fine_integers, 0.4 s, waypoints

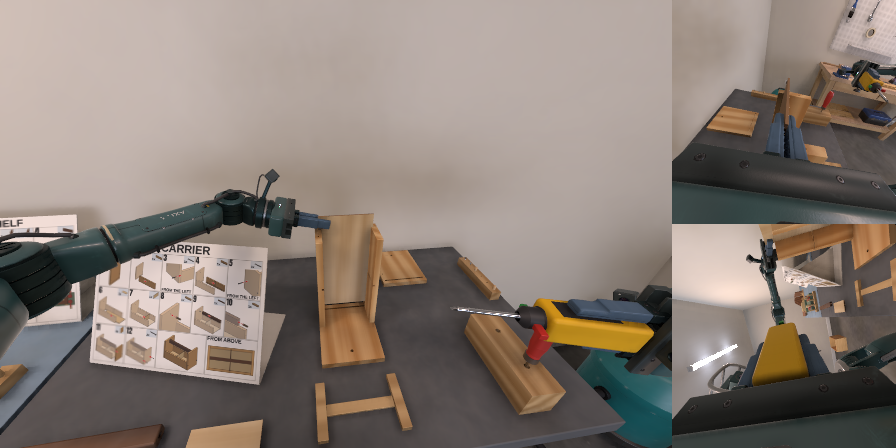R 377 -265 301, 1 100 0, 0 0 -100, 42. L 599 112 301, 25 -94 -23, -97 -26 0, 3. Base. Head 9 29. Camera 120 13 565, 87 13 -48, 15 -99 0
37666,-26497,30116,-15742,75,-25,4181,59948,11225,30085,15899,-12233,12535,347,0,0,0,1497,5004

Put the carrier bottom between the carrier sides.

37644,-26471,30185,-15725,74,-25,3200,59927,11248,29687,15894,-12236,12531,30,-10,-6,1,1503,5006
